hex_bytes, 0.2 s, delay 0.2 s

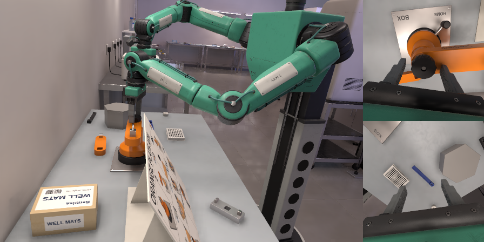R -165 218 1217, 0 100 0, -92 0 39, 70. L -148 330 932, 0 100 1, -14 1 -99, 70. Base. Camera 515, 3 34 94, 100 -9 0

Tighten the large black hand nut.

8008008008008008005C98047FF801800800800623800800800
